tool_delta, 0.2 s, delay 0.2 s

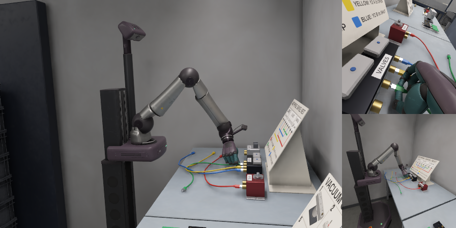R 318 485 1527, 31 94 -14, -28 -5 -96, 2, tips 16 35 106, 18 57 108, 7 46 63, -10 43 56, -22 42 51. Base. Camera 510, -1 13 99, 100 5 0

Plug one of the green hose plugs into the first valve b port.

R514496504498500506498t504517488i505479486m500500500r500500500l500500500 B500500500
